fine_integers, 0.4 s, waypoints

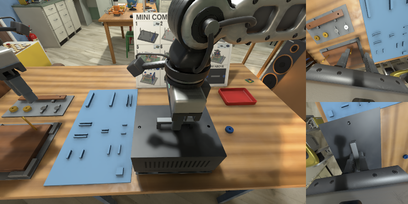R 301 -79 122, 0 0 -100, 100 -8 0, 14. L 409 300 147, 0 0 -100, -57 -82 0, 44. Base. Head -6 45. Camera 121 -8 370, 71 -7 -70, -10 -100 0
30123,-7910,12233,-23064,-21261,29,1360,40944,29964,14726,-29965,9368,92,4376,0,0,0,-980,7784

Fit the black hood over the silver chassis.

30071,-7821,11615,-23063,-21268,30,0,40926,29956,14760,-29965,9369,89,4376,-1,-1,0,-982,7784
